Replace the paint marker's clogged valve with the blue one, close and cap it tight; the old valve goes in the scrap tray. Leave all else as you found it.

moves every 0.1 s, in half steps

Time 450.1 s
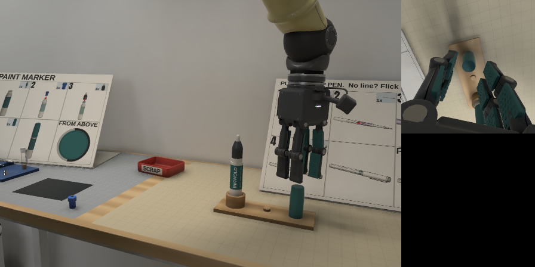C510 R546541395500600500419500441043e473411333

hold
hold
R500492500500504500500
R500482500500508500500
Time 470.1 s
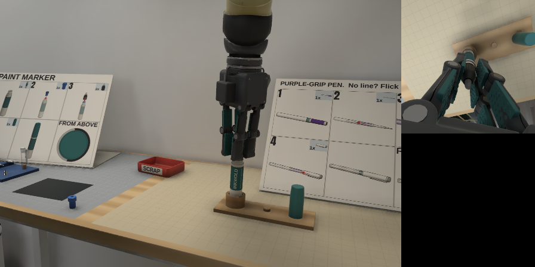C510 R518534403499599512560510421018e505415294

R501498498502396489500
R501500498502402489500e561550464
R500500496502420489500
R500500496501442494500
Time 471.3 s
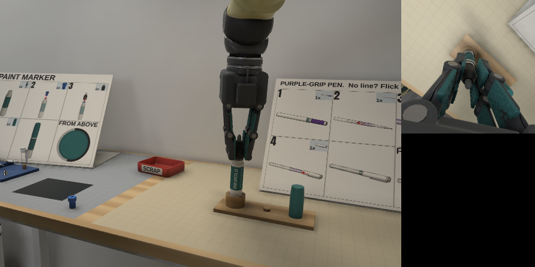C510 R518534403499599512600500509018e521429286

R502498497501416491500
R499498497502408489500e539544482
R499498497503406488500
R500496496502406489500e533544485
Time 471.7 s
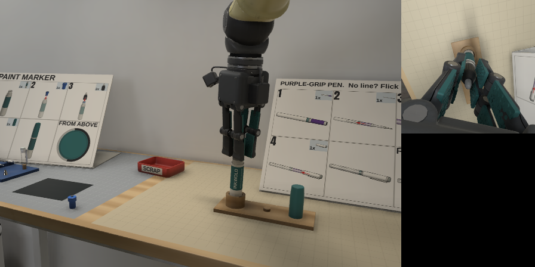C510 R519534403499599512572492569018e529437282

R499496497500406488500
R500496496500406488500e528542489
R500496496502406489500
R500496496502406489500e525538489
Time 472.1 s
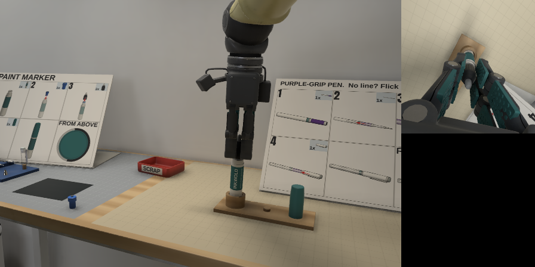C510 R519534403499599512508488599018e535447280

R499494497500406488500
R498494499500406488500e522536495
R498492499502406489500
R499492497502408489500
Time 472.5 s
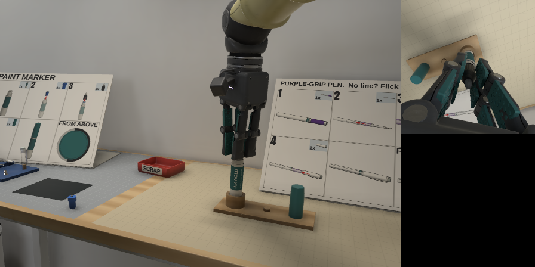C510 R519533403499599512440490579018e539454279

R498492496502410489500e516532493
R498492496501426491500
R499492497500446496500
R499492497499472497500
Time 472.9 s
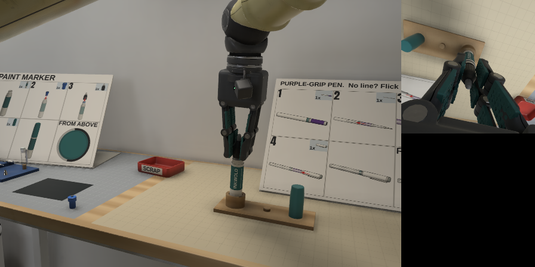C510 R519533403499599513407495536018e542459279

hold
R499492497499498502500
hold
hold
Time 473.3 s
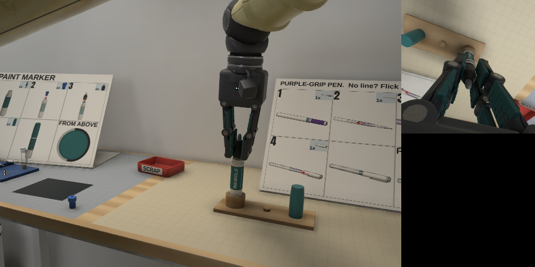C510 R519533403499599512405495532018e542459279

R498492496499484497500
R498492496500468496500e507512497
R499492497500460496500
R499492497500456496500
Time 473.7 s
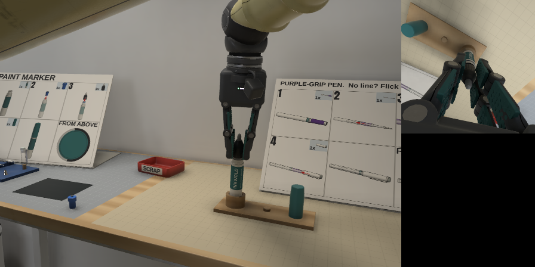C510 R519533403499599512401498512018e543462279

R499494497500460496500
R498494499499470497500
R499492502497482498500
R498492503494494499500e499502518
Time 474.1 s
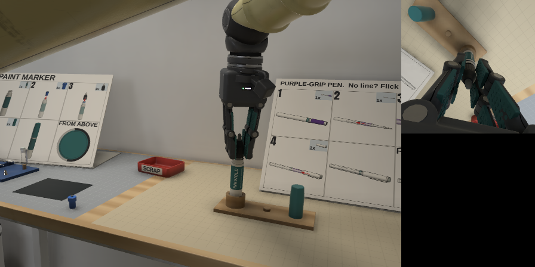C510 R519533403499599512400500490018e544463280

R498492508491500499500
R497490510488500500500
R497492510489500498500
R497498510489500498500
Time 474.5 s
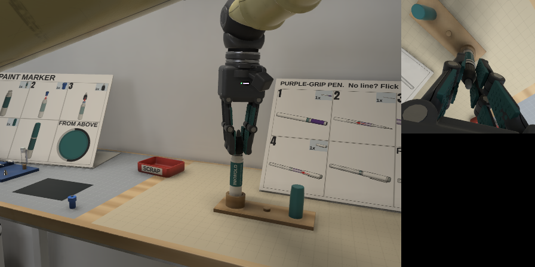C510 R518532405500600505401500489018e542461285

R500500507491500499500
R500500504
R498498503497500501500
R499498502
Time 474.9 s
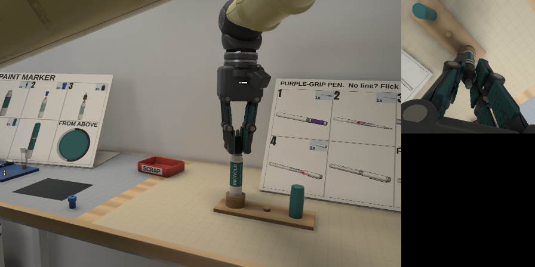C510 R518532406500600500401500489018e541461289

hold
hold
R498502499
R498506499
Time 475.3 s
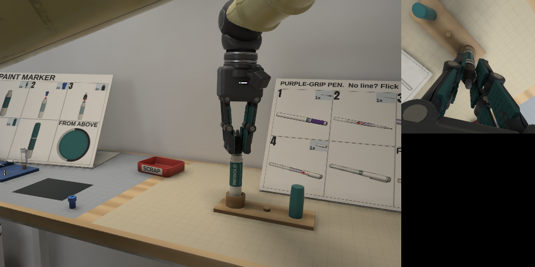C510 R518532406500600500401500489018e541461289

R498508499500500500500
R498506499500500500522
hold
hold
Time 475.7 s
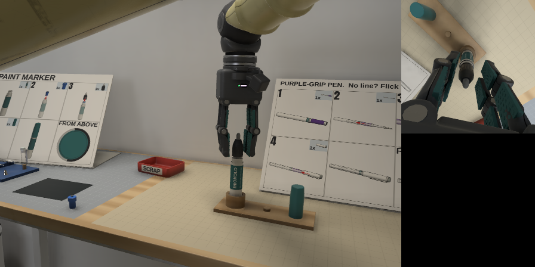C510 R518533406500600500401500489040e541461289

hold
R499500502500504500500
R499500502500522500500
R500500500500544500500e495490501
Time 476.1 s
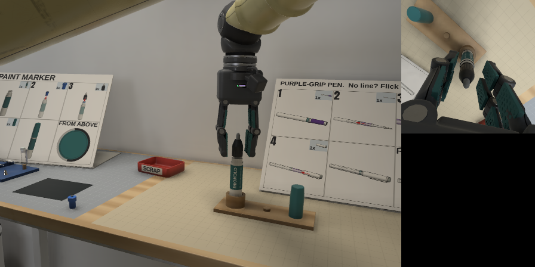C510 R518533407500600500400500496040e541460289

R500500500500568500500
R500500500500588500500e485472502
R499498502500598500500
R499500502500598500500e481466505
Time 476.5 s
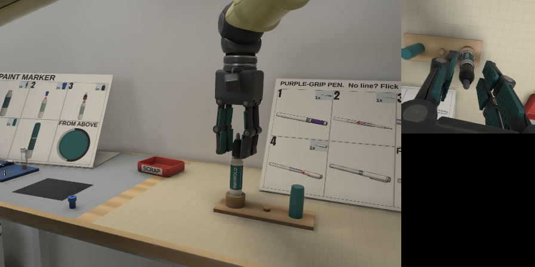C510 R518534407500600500417500555040e538454290

R500500500500598500500
R501500498500600500500e479464504
R500498500500598500500
R499498502500598500500e475460506
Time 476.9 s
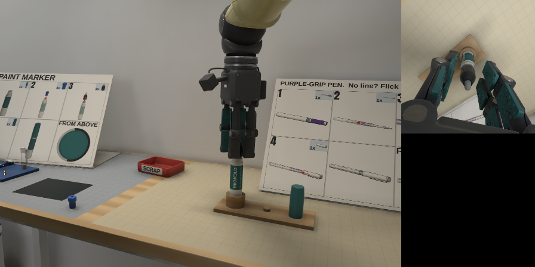C510 R518534406500600500478500597040e533446291

R499498502501598498500
R500498500500598500500e470458507
R498498499500598500500
R501498498500600500500e466458510
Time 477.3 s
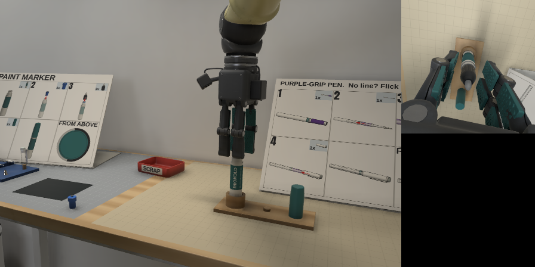C510 R518534406500600500551500586040e526437293

R500498500500600500500
R500498500500598500500e459456517
R499498502498598499500
R497498501500598500500e452456522
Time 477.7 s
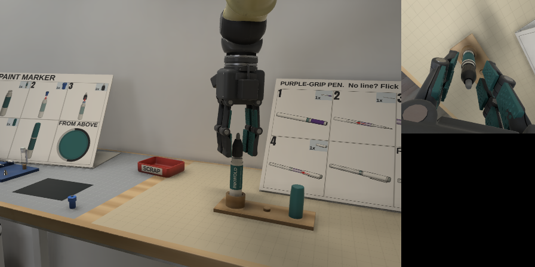C510 R518533407500600500598500518040e517427297

R497498501500598500500
R500498500500598500500e446458524
R499498502500598500500
R500500500500598500500e439460531
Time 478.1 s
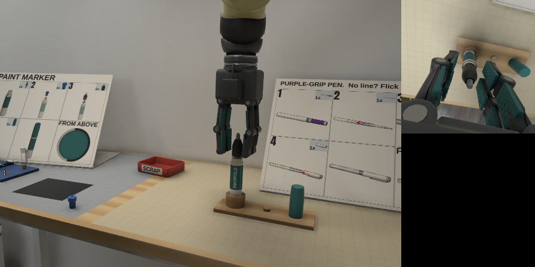C510 R518533407500600500589500454040e505417302

R500500500498598499500e436462532
R500500500498598499500
R500500500500598500500
R497500501501598498500e431470538
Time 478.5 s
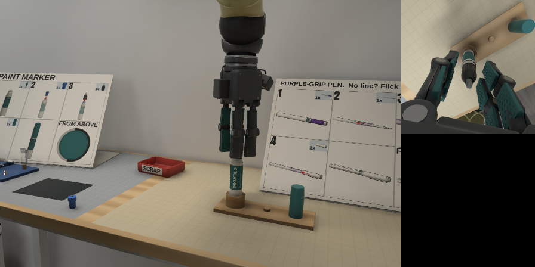C510 R518534407500600500523500403040e490409310

R498500499500598500500
R500500500500598500500
R500498500500598500500
R498498499498598499500e425490546
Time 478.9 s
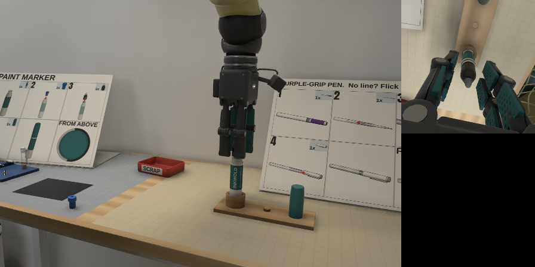C510 R518533407500600500450500414040e474405320

R500500500498598499500
R500502500500598500500
R499498502501594498500e430500546
R500498500501590498500e447504538
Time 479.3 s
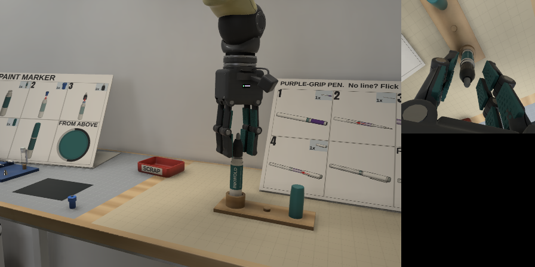C510 R518533407500600500405500470040e458404330

R501500498500576500500e478502517
R501502498500556500500e505500499
R500500500500532500500e511500493
R500500500500512500500
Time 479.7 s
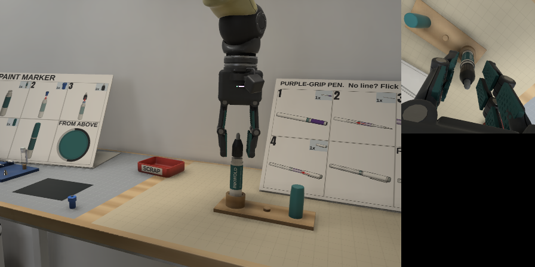C510 R518534407500600500400500506040e456404332

hold
hold
R500500500500500500460
hold
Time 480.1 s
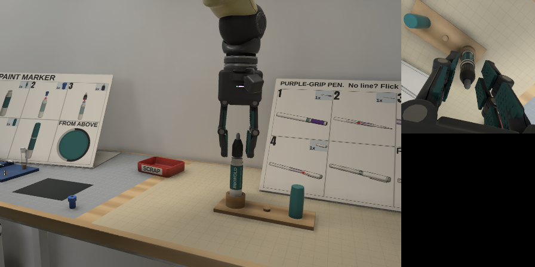C510 R518534407500600500400500507037e456405332

hold
hold
hold
R499498497504500500500
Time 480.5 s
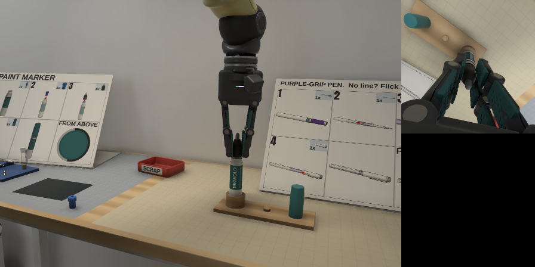C510 R518534407500600500400500507018e456405332

R500498493507500500500
R502498489509500501500
R502498489511500502500
R502500489511498502500
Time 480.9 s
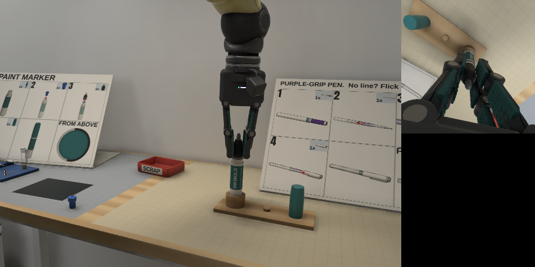C510 R518533405500600507400499507018e459402327

R502500489509498501500
R500498493506500501500
R499500495
R499500495502500501500
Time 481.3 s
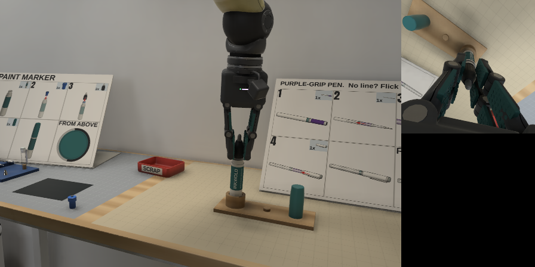C510 R519534403499599512400498506018e461401322

hold
hold
R499498497499480497500
R499498497499456495500
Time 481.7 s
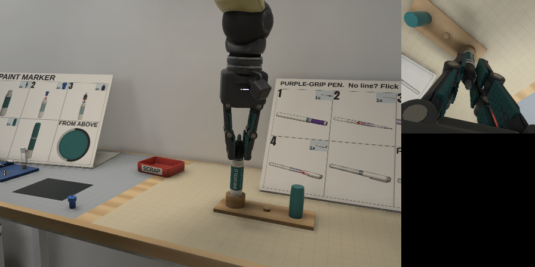C510 R519534403499599512400499500018e462401321

R500498496500432493500e554502460
R500498496501414491500
R500498496502406489500
R499498497500404488500e569514451
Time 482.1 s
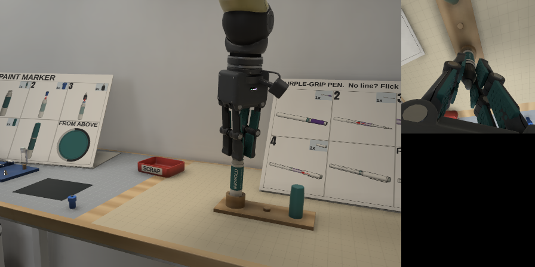C510 R518534403499599513418506444018e475402312

R499498497500404488500
R501498498502404489500
R501498498502402489500e573526453
R501498498500402488500
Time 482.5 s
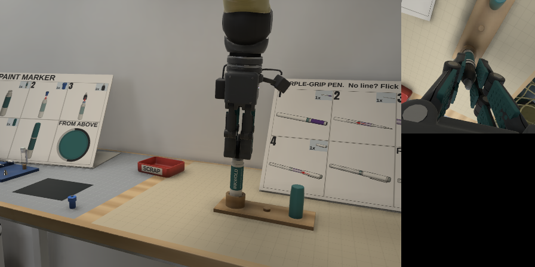C510 R518533403499599512487512402018e490407302

R499496497502404489500e572534455
R499496497502404489500
R499496497502404489500e567540459
R499496497502404489500
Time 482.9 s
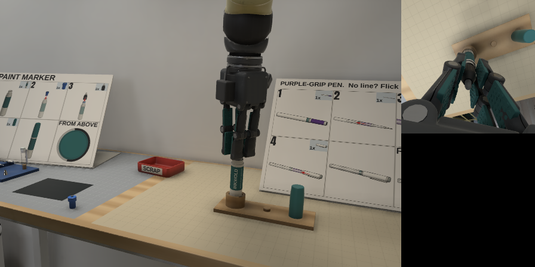C510 R518533403499599512556510418018e504414294

R499496497502404489500e562544463
R498496496502404489500
R498496496502402489500e557548467
R498496496502406489500
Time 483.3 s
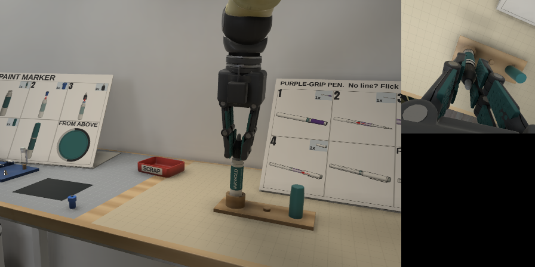C510 R518533403500599512597503477018e516423288

R499496497501424494500
R499494497500446496500e531532484
R498494499499470497500
hold
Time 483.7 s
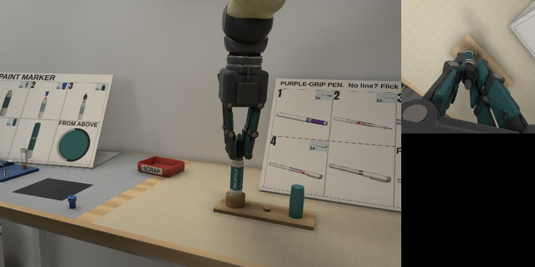C510 R518533403499599512599499510018e522430285

hold
R499494497501478498500
R499494497500454496500
R499494497500428493500e531536484
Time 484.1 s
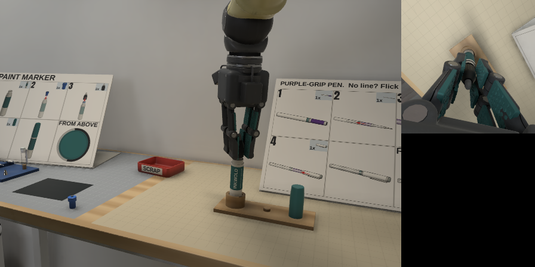C510 R518533403499599512594497534018e524432284

R499492497502408489500
R499494497502400489500e539548482
R499494497502398489500
R499494497502398489500e532546486
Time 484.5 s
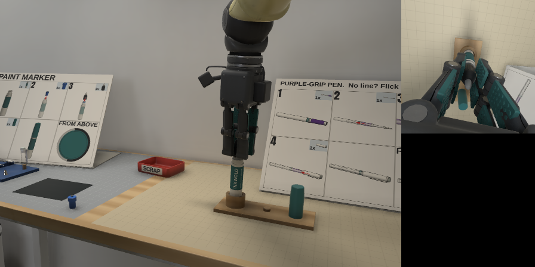C510 R518533403499599512553490584018e532441281

R499494497500400488500
R499494497500400488500e527542490
R499494497502398489500
R499494497502398489500e524540491
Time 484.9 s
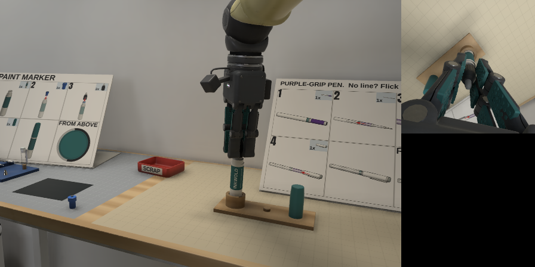C510 R519533403499599512469488594018e537450280

R499494497500398488500
R499492497500398488500e519536495
R499492497502398489500
R499492497502398489500e516534493
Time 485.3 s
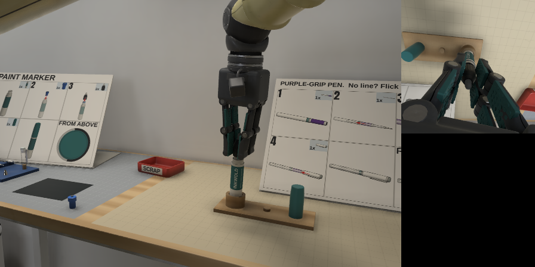C510 R519533403499599512411493546018e542458279

R498492496502402489500
R497492498501420491500e511524497
R498492496500442493500
R499492497500468496500
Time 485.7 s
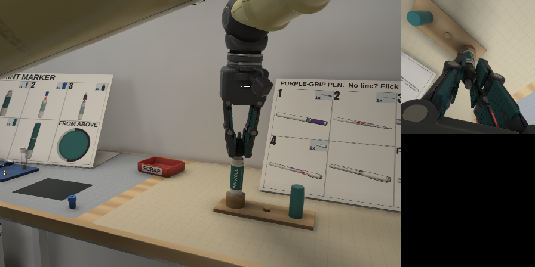C510 R518532403499599513400500494018e544463279

hold
hold
R499498497497500501500
R498496499495500501500
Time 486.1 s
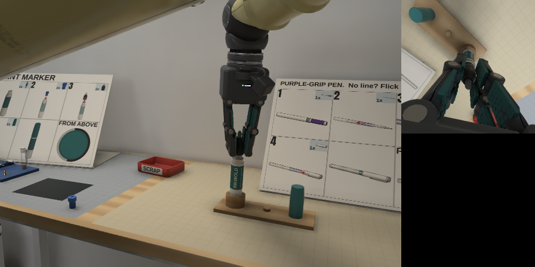C510 R518532403499599512400500492018e544463279

R499494502493500500500
R500492504492500498500
R498492508492500498500
R498490508493500500500
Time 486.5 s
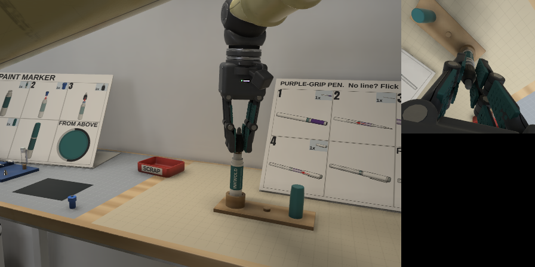C510 R518530404499600507400500493018e543462282

R498488508493500500500
R498486508494500499500
R498482508494500499500
R499480506494500499500e495494516
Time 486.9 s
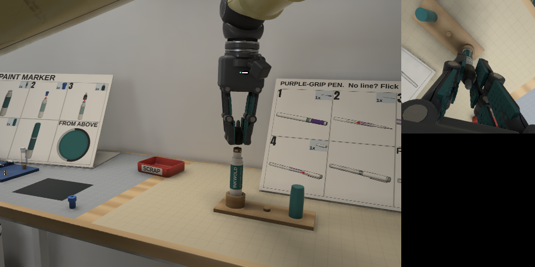C510 R518527406499600502400500493018e541459286

R499480506
R501482505498500499500
R499482502498500499500
R498488499
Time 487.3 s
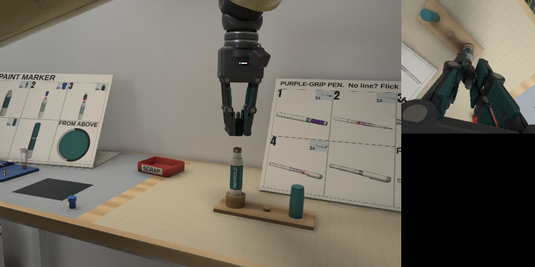C510 R518523406500600500400500492018e540458288

R500494500
hold
hold
R500500500500502500500
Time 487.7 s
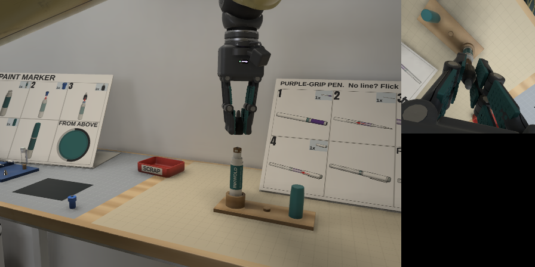C510 R518522406500600500400500492018e540457288

R500500500500504500500
R503500499500506500500
R503498499500510500500
R505498499500516500500
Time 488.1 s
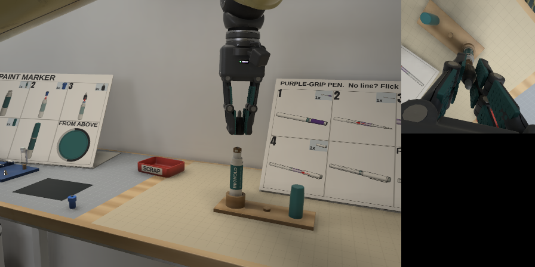C510 R519522406500600500400500499018e540457288

R505500499500518500500
R508500498500522500500
R511500497500526500500e499498495
R509500496500530500500
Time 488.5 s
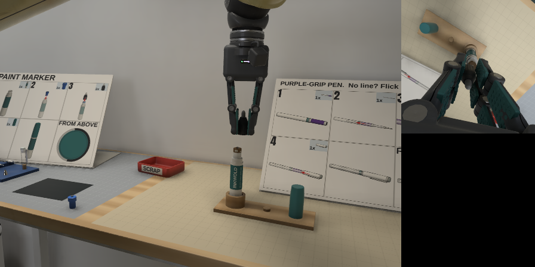C510 R520522406500600500401500515018e539456287

R510500495500534500500
R511498493500536500500
R513498494500536500500e498492492
R513498494500536500500
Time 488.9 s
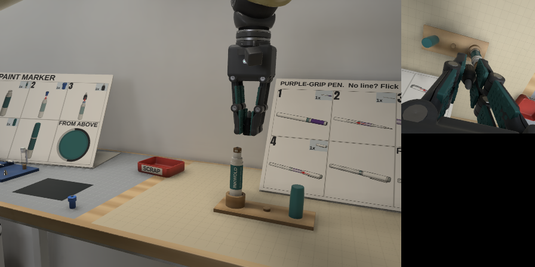C510 R523522404500600500409500541018e538453286

R514500492500536500500
R511500493500536500500
R512500496500538500500e496492495
R514498497498538499500
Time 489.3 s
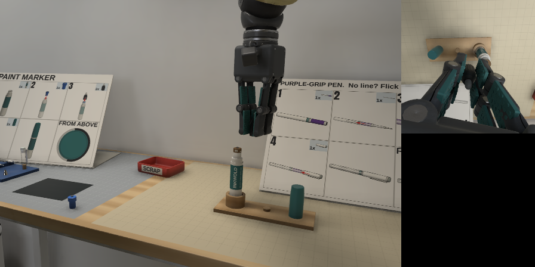C510 R527523403500600500426500568018e537451284

R515498495498536499500
R512500496501536498500
R513504494501536498500e498494492
R513504494500536500500
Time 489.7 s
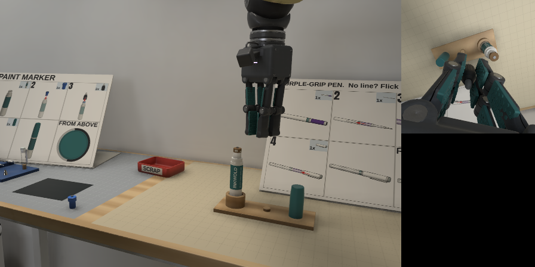C510 R530523401500600500448500586018e536449283

R510504495500536500500
R510504495500536500500
R509506496500536500500
R509510496500538500500e498496499
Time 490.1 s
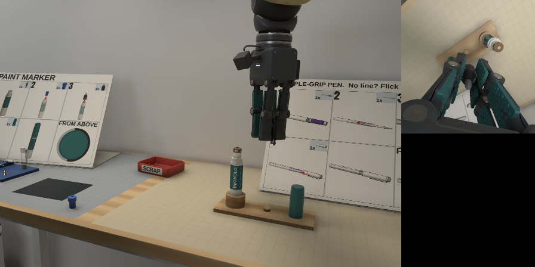C510 R532524400500600500471500596018e535447282

R508512498500538500500
R505512499500536500500
R505512499500536500500
R503512499501536498500
